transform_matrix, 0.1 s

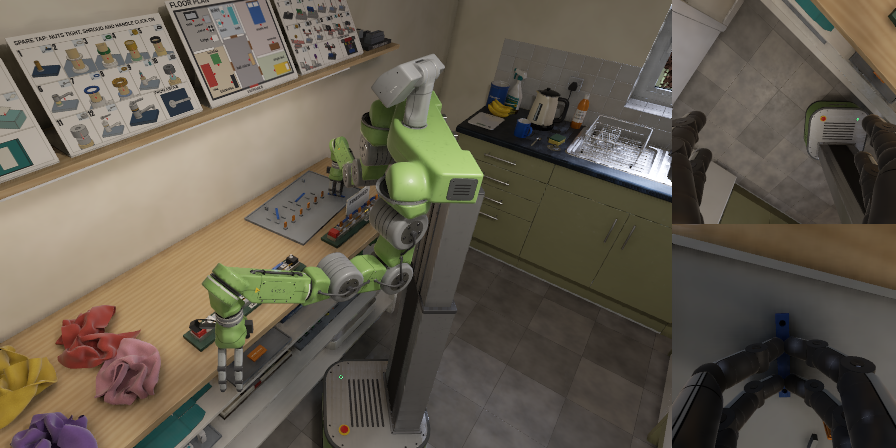R 174 -727 884, 0 0 -100, 32 95 0, 0, tips 18 -6 145, 18 7 145, -18 7 146, -18 -8 146. L 480 421 1146, 0 0 -100, 0 -100 0, 126, tips 18 74 147, 18 -74 147, -18 -74 147, -18 74 147. Base. Camera 311 1092 2068, -6 -80 -60, -100 4 5
right matrix: -0.946 0.325 0.003 0.174 0.325 0.946 0.001 -0.727 -0.003 0.002 -1.000 0.884; gripper: 0.000; thumb: 0.018 -0.006 0.145; index: 0.018 0.007 0.145; middle: -0.018 0.007 0.146; ring: -0.018 -0.008 0.146
left matrix: 1.000 0.000 -0.002 0.480 0.000 -1.000 0.001 0.421 -0.002 -0.001 -1.000 1.146; gripper: 0.126; thumb: 0.018 0.074 0.147; index: 0.018 -0.074 0.147; middle: -0.018 -0.074 0.147; ring: -0.018 0.074 0.147
base: 0.000 0.000 0.000

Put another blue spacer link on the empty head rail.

right matrix: -0.946 0.324 0.001 0.174 0.324 0.946 0.003 -0.726 0.000 0.003 -1.000 0.882; thumb: 0.018 0.001 0.142; index: 0.018 -0.004 0.140; middle: -0.018 -0.005 0.140; ring: -0.018 0.005 0.140
left matrix: 1.000 0.000 -0.001 0.480 0.000 -1.000 0.001 0.421 -0.001 -0.001 -1.000 1.147
